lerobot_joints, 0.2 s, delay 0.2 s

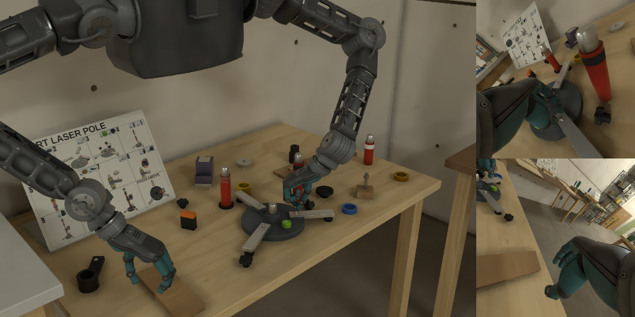R joints -20 82 -35 121 30 -14 22, 299 -308 122, 0 0 -100, 75 67 0, 48, tips 15 15 124, 21 78 126, 4 78 125, -12 79 121. L joints 44 60 -101 107 92 -52 -104, 205 222 57, 0 0 -100, 77 64 0, 0, tips 6 -41 123, 26 -53 123, 7 -45 69, -10 -43 61. Torso joints 449. Base. Camera 1099 -698 805, -71 56 -42, 63 78 -2
{"right_j1.pos": -19.9, "right_j2.pos": 82.2, "right_j3.pos": -35.3, "right_j4.pos": 121.1, "right_j5.pos": 29.7, "right_j6.pos": -14.5, "right_j7.pos": 21.6, "right_grip.pos": 50, "right_thumb_x.pos": 14.6, "right_thumb_y.pos": 15.1, "right_thumb_z.pos": 124.2, "right_index_x.pos": 21.0, "right_index_y.pos": 78.4, "right_index_z.pos": 125.5, "right_middle_x.pos": 4.0, "right_middle_y.pos": 78.0, "right_middle_z.pos": 125.4, "right_ring_x.pos": -12.2, "right_ring_y.pos": 78.5, "right_ring_z.pos": 121.3, "left_j1.pos": 44.0, "left_j2.pos": 59.6, "left_j3.pos": -101.4, "left_j4.pos": 107.2, "left_j5.pos": 91.6, "left_j6.pos": -52.2, "left_j7.pos": -103.8, "left_grip.pos": 0, "left_thumb_x.pos": 6.0, "left_thumb_y.pos": -40.9, "left_thumb_z.pos": 122.6, "left_index_x.pos": 26.2, "left_index_y.pos": -52.7, "left_index_z.pos": 122.6, "left_middle_x.pos": 6.6, "left_middle_y.pos": -45.2, "left_middle_z.pos": 69.2, "left_ring_x.pos": -10.1, "left_ring_y.pos": -42.7, "left_ring_z.pos": 61.2, "t1.pos": 449.2, "forward.pos": 0.0, "left.pos": 0.0, "turn_left.pos": 0.0}

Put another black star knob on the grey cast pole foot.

{"right_j1.pos": -19.9, "right_j2.pos": 82.2, "right_j3.pos": -35.3, "right_j4.pos": 121.1, "right_j5.pos": 29.7, "right_j6.pos": -14.5, "right_j7.pos": 21.6, "right_grip.pos": 50, "right_thumb_x.pos": 14.7, "right_thumb_y.pos": 15.2, "right_thumb_z.pos": 124.2, "right_index_x.pos": 21.0, "right_index_y.pos": 78.2, "right_index_z.pos": 125.5, "right_middle_x.pos": 4.1, "right_middle_y.pos": 78.0, "right_middle_z.pos": 125.5, "right_ring_x.pos": -12.1, "right_ring_y.pos": 77.8, "right_ring_z.pos": 121.3, "left_j1.pos": 44.0, "left_j2.pos": 59.6, "left_j3.pos": -101.4, "left_j4.pos": 107.2, "left_j5.pos": 91.6, "left_j6.pos": -52.2, "left_j7.pos": -103.8, "left_grip.pos": 11, "left_thumb_x.pos": -2.3, "left_thumb_y.pos": -28.1, "left_thumb_z.pos": 124.3, "left_index_x.pos": 34.0, "left_index_y.pos": -64.4, "left_index_z.pos": 125.0, "left_middle_x.pos": 6.6, "left_middle_y.pos": -45.2, "left_middle_z.pos": 68.5, "left_ring_x.pos": -10.1, "left_ring_y.pos": -42.6, "left_ring_z.pos": 61.2, "t1.pos": 449.2, "forward.pos": 0.0, "left.pos": 0.0, "turn_left.pos": 0.0}
